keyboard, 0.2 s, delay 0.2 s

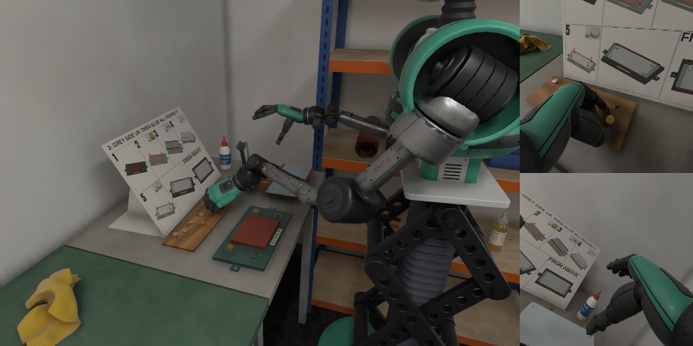R 23 372 1147, -68 70 21, -67 -71 20, 96, tips 15 -12 123, 21 106 124, 4 106 125, -13 107 122, -28 104 102. L -143 557 951, -21 86 47, 91 0 41, 14, tips 15 -27 124, 15 -67 126, 6 -44 74, -10 -40 66, -21 -39 60. Base. Camera 579, 0 43 90, 100 1 0

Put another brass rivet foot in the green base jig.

L> x5 thumb 0 -5 0 index 0 6 0
